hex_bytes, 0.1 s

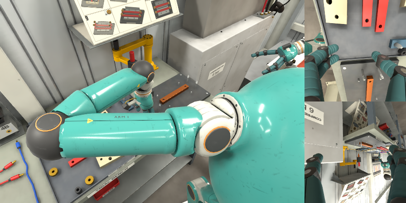R 526 530 728, -83 55 2, -2 0 -100, 126, tips 0 -75 146, 12 74 147, -12 74 147. L -35 584 452, -3 100 6, -55 -6 84, 65, tips 0 42 146, 12 -40 146, -12 -41 147. Base. Camera 683, 0 74 67, 100 0 0

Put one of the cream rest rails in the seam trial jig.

80080080080080080000080080080080080080080080080086A7DB7FA7F78018167B0800800800800800800800800800800800800
